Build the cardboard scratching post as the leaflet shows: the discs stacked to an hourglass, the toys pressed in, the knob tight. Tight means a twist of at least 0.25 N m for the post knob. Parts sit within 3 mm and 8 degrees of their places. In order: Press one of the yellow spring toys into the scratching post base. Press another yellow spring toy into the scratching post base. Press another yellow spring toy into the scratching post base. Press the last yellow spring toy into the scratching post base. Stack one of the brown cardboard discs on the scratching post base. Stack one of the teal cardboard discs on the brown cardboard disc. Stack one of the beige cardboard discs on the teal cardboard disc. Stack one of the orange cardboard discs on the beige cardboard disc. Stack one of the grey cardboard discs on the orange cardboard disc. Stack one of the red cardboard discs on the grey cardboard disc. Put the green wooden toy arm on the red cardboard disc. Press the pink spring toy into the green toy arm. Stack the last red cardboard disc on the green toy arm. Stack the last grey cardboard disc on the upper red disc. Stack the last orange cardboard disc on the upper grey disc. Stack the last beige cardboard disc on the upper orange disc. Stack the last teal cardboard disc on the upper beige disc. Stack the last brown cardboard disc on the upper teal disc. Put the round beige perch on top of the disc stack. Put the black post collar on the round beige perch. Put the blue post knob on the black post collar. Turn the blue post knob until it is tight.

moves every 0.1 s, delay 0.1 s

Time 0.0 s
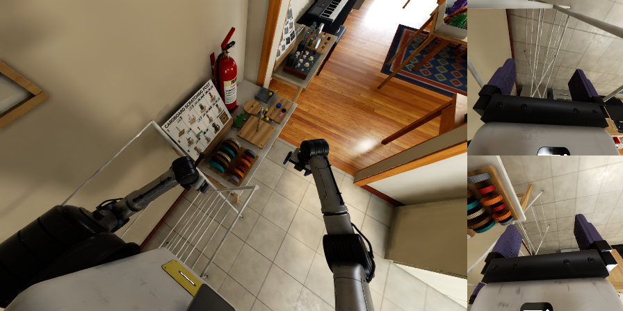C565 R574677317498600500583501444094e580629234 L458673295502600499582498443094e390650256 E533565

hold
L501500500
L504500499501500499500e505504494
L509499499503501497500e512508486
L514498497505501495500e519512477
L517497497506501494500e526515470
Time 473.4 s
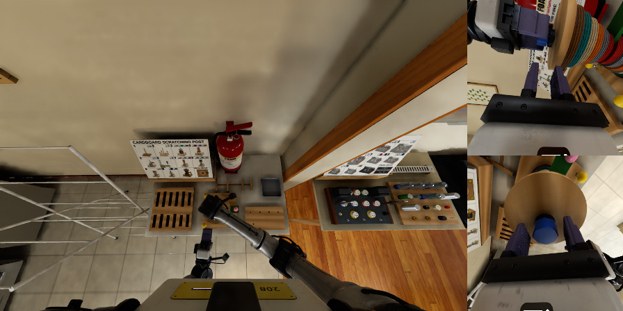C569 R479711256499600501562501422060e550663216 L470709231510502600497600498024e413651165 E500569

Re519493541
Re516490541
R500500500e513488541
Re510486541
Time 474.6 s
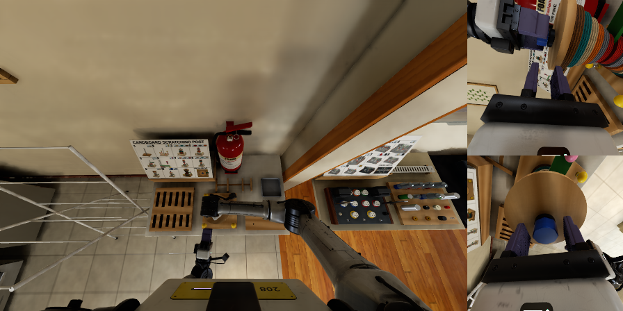C569 R479711256498600500562501422060e559653246 L470709231510502600497600498024e413651165 E500569

R500500500500482500500
R501500501500473500500
R501500500500469500500
R500500500500468500500
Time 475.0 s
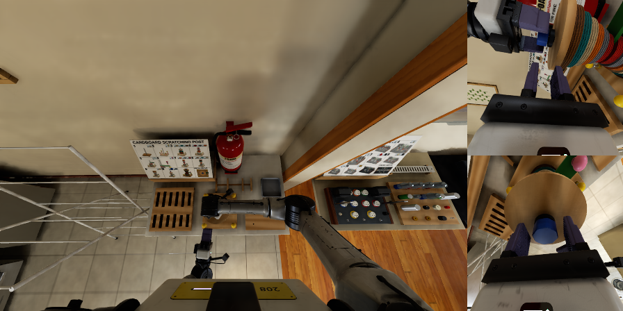C569 R479711257498600500585501448060e559651251 L470709231510502600497600498024e413651165 E500569

R499500500499469500500
R499500500499469500500
R500500500500469500500
R501500500500469500500
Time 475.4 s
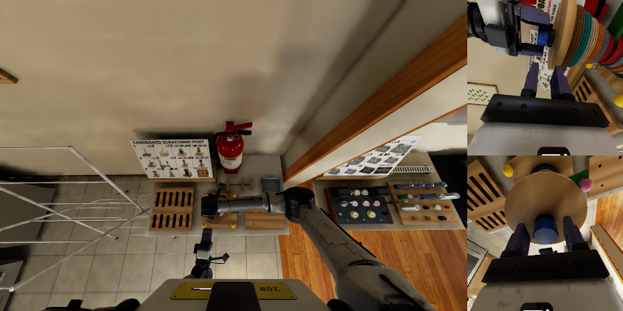C569 R478711257499600499600501492060e558647257 L470709231510502600497600498024e413651165 E500569

R500500500500469500500
R500499500500469500500
R499499499499470500500
R500500500499470500500
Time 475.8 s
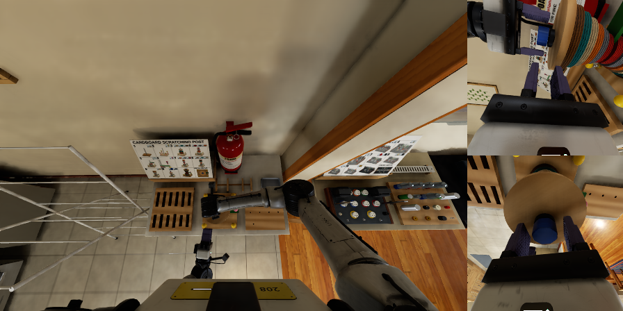C569 R478711256499600498593501537060e557642263 L470709231510502600497600498024e413651165 E500569

R500500500500469500500
R500500500500469500500
R500500500500469500500
R500500501500469500500
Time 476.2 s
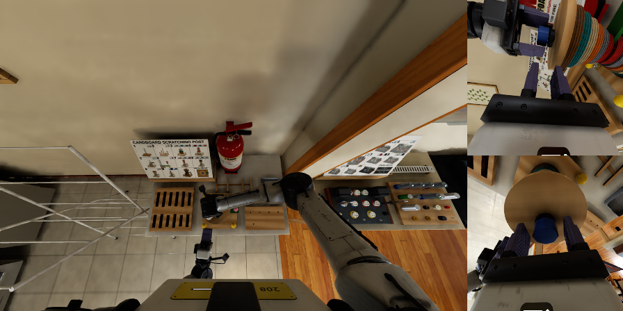C569 R477711256500600498566501575060e555638268 L470709231510502600497600498024e413651165 E500569

R500500500499469500500
R500500500499469500500
R501500500500469500500
R500500500500469500500
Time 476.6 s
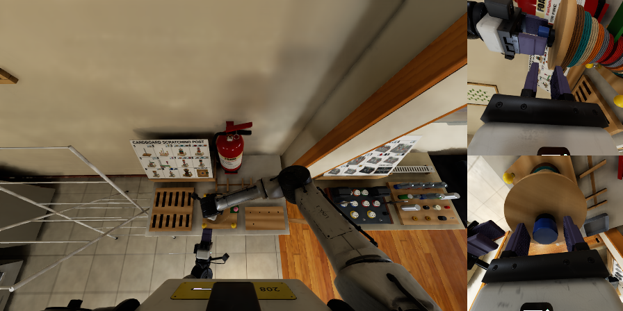C569 R477711255501600498526502597060e553633272 L470709231510502600497600498024e413651165 E500569

R500500500500469500500
R500499500500469500500
R500499501499469500500
R500500500499469500500
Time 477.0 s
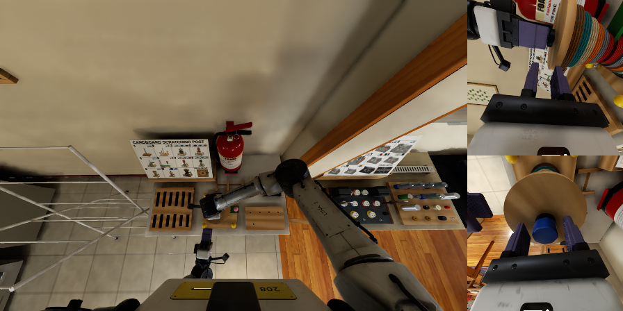C569 R477711255502600498479502598060e549628276 L470709231510502600497600498024e413651165 E500569

R500500500500469500500
R500500500500469500500
R500500500500475500500
R500500500500488500500
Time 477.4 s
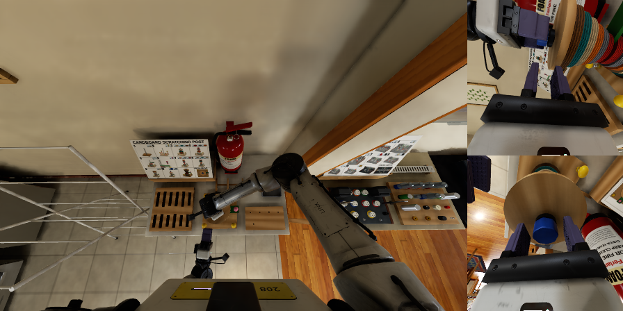C569 R478711254503600499440502580060e546624279 L470709231510502600497600498024e413651165 E500569

hold
hold
R500500500500500500500
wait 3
R500500500500500500496
hold
hold
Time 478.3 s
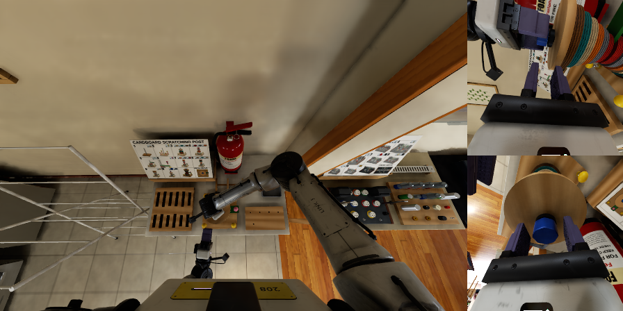C569 R478711254502600499438502578056e546623279 L470709231510502600497600498024e413651165 E500569

R500500500500500500496
hold
R500500500500500500496
hold
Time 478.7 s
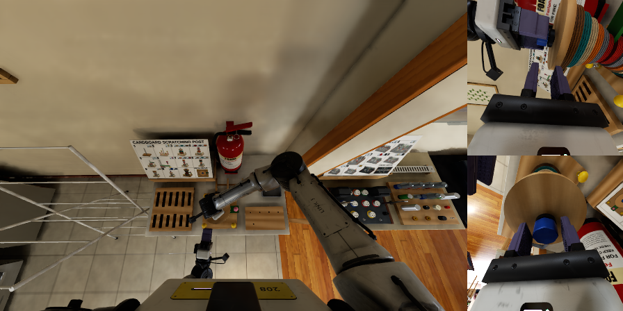C569 R478711254502600499438502578048e546623279 L470709231510502600497600498024e413651165 E500569

R500500500500500500496
hold
R500500500500500500496
hold
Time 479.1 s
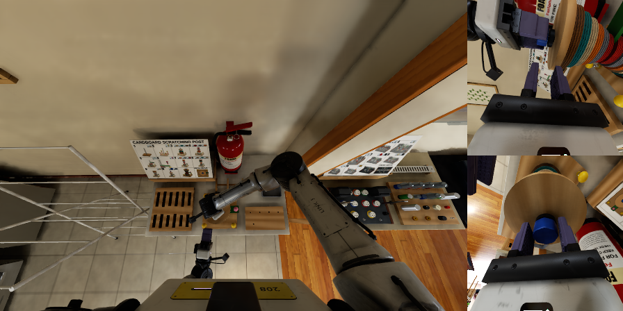C569 R478711254502600499438502578040e546623279 L470709231510502600497600498024e413651165 E500569

R500500500500500500496
hold
R500500500500500500496
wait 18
R500500500500507500500
R500500499500521500500
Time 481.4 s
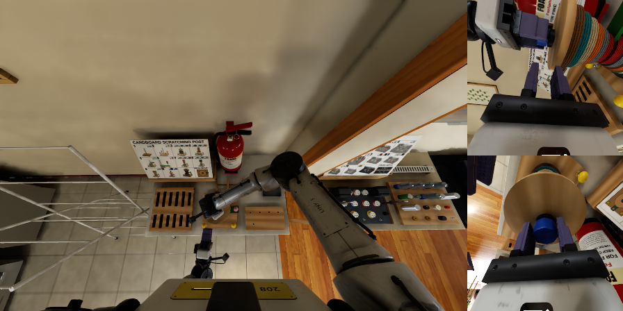C569 R478711254502600499439502579039e546624279 L470709231510502600497600498024e413651165 E500569

R500500499500532500500
R500500500500537500500
R500500500500537500500
R500500500500537500500
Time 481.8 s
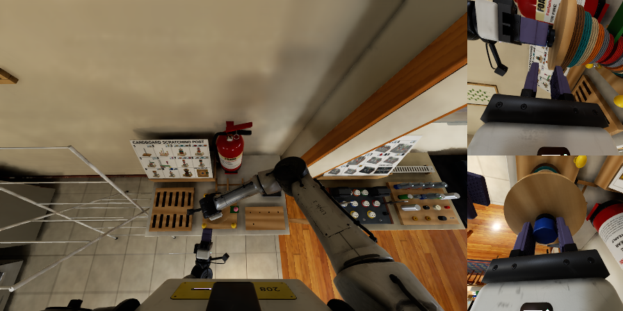C569 R477711255502600498481502598039e551630274 L470709231510502600497600498024e413651165 E500569

R500500500500537500500
R500500500500537500500
R500500501500537500500
R500500501500536500500
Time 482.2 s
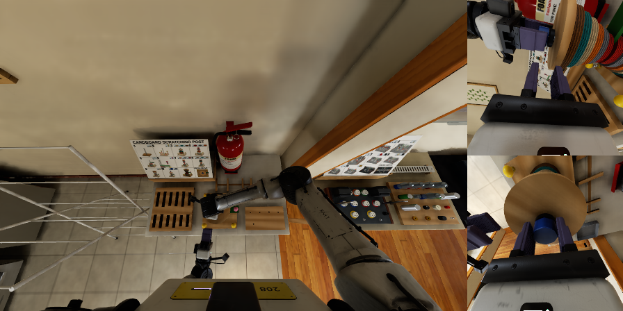C569 R477711255501600498535502594039e555637268 L470709231510502600497600498024e413651165 E500569

R500500501500536500500
R500500501500537500500
R500500501500537500500
R500500501500536499500
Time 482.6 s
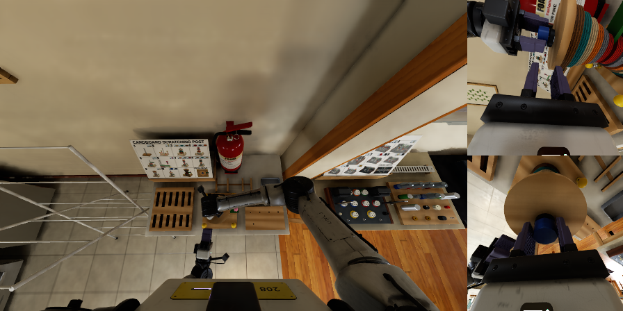C569 R477711256499600497579502562039e558644261 L470709230510502600497600498024e413651165 E500569

R500500501500536499500
R500500501500537500500
R500500501501537500500
R500500501501537499500
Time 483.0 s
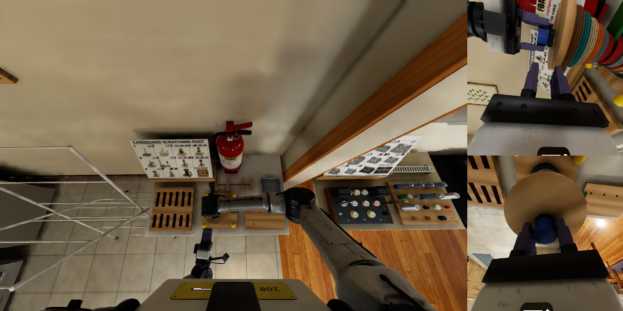C569 R478711257498600498599502512039e559650252 L470709230510502600497600498024e413651165 E500569

R500500501500530499500
R500500501500515500500
R500500501500504500500
hold
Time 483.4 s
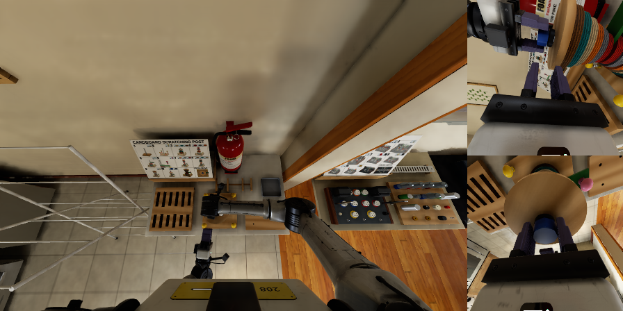C569 R478711257498600499598502478039e559653247 L470709230510502600497600498024e413651165 E500569

hold
R500500501500499500521e499509483
Re496517465
hold
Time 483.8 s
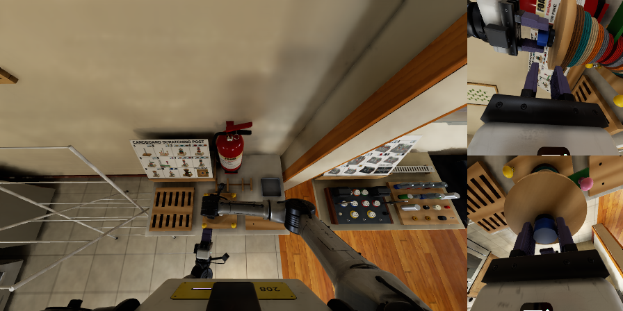C569 R478711257498600499598502478040e559657240 L470709231510502600497600498024e413651165 E500569

R500500500
hold
hold
hold
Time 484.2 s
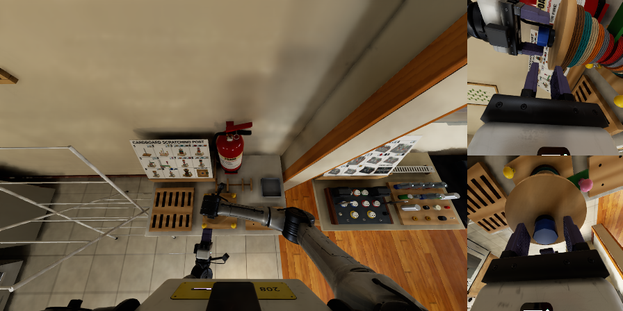C569 R479711257498600499598502478060e558657238 L470709231510502600497600498024e413651165 E500569

hold
hold
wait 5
R500500500500478500495
R500500500500456500500
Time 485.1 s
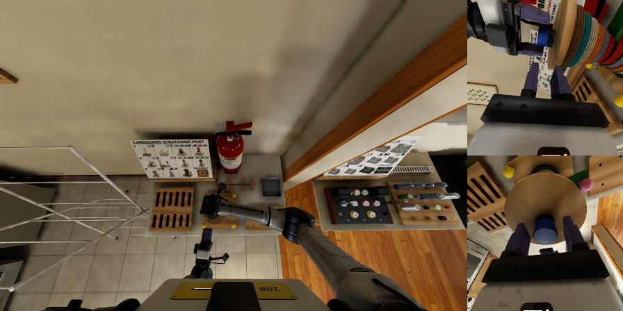C569 R478711257498600499598502482060e559656240 L470709231510502600497600498024e413651165 E500569

R500500501500448500495
R500500500500447500500e501483531
R500500500500447500495
R501499501500448500500
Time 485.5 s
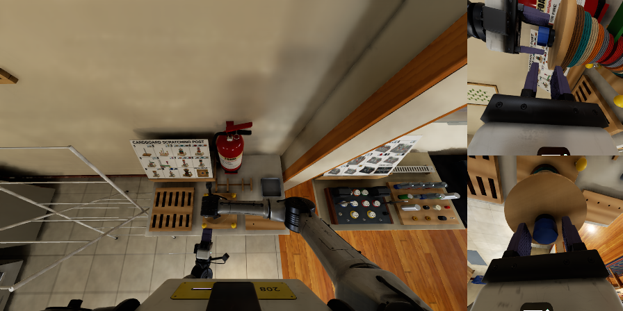C569 R477711256499600499583501556055e559650253 L470709230510502600497600498024e413651165 E500569

R500500499499448500500
R500500499499447500505e494479527
R500500500500447500500
R500499501500447500500
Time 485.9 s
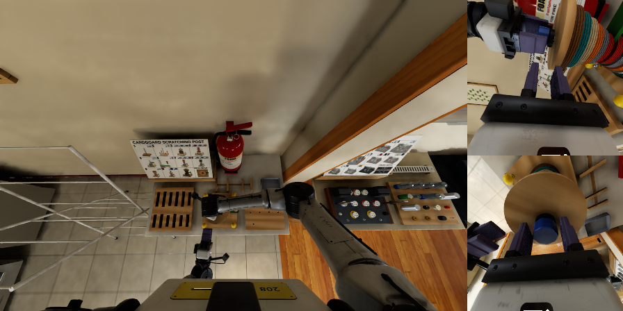C569 R477711255501600498519501598050e557641264 L470709230510502600497600498024e413651165 E500569

R500500499499447500500
R500500500499447500500
R500499501500447500500e487477521
R500499501500447501500
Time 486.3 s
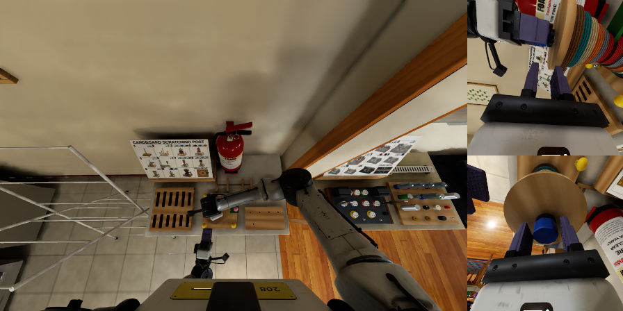C569 R478711254502600499444502583050e552633273 L470709231510502600497600498024e413651165 E500569

R500499500499447501500
R500500499499451500500
R500500500500469500500
hold
